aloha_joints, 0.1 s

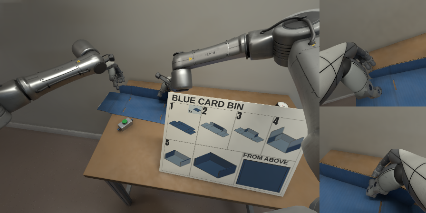R joints 89 48 -102 93 -132 42 -54, 705 -99 886, 15 47 -87, 91 -40 -5, 0, tips 19 45 119, 19 59 122, 7 48 68, -11 47 59. L joints 68 42 -64 86 66 -60 54, 762 102 931, -19 -24 -95, -97 18 15, 56, tips 13 -16 134, 25 -88 135, 6 -87 135, -11 -89 131. Torso joints 709. Base. Head -9 47. Camera 133 -12 1408, 67 -10 -73, -15 -99 0
[1.180, 0.734, -1.110, 1.500, 1.154, -1.055, 0.943, 0.54, 0.013, -0.016, 0.134, 0.025, -0.088, 0.135, 0.006, -0.087, 0.135, -0.011, -0.089, 0.131, 1.556, 0.846, -1.785, 1.625, -2.309, 0.733, -0.947, 0.00, 0.019, 0.045, 0.119, 0.019, 0.059, 0.122, 0.007, 0.048, 0.068, -0.011, 0.047, 0.059, 0.709, 0.000, 0.000, 0.000, -0.151, 0.820]

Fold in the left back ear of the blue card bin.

[1.165, 0.700, -1.110, 1.409, 1.179, -1.043, 0.926, 0.46, 0.014, -0.020, 0.134, 0.025, -0.083, 0.135, 0.006, -0.082, 0.135, -0.011, -0.085, 0.131, 1.534, 0.838, -1.778, 1.621, -2.344, 0.733, -0.918, 0.00, 0.021, 0.068, 0.108, 0.024, 0.037, 0.106, 0.007, 0.047, 0.069, -0.011, 0.047, 0.060, 0.709, 0.000, 0.000, 0.000, -0.150, 0.819]
